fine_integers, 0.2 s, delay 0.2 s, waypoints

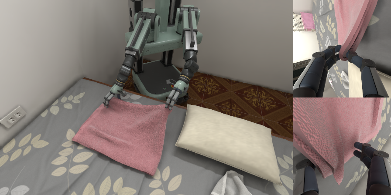R 402 -577 39, 26 -56 -78, 33 -71 62, 58, tips 0 -38 146, 12 37 147, -12 37 147. L 661 -301 183, 43 -71 -56, -29 48 -83, 1, tips 0 13 146, 12 -7 148, -12 -4 148. Camera 1068 -612 775, -63 28 -73, 39 92 1
40192,-57701,3917,24231,5326,1893,5805,0,-3829,14556,1152,3718,14659,-1151,3653,14678,66132,-30073,18349,-6927,24765,-13109,148,0,1275,14643,1151,-719,14784,-1152,-447,14791

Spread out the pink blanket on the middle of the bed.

39697,-57024,3658,24871,5524,1706,3699,0,-2671,14579,1152,2590,14677,-1151,2538,14685,66118,-30051,18417,-6921,24765,-13107,0,0,-1880,12813,1152,1733,13434,-1151,2129,13329
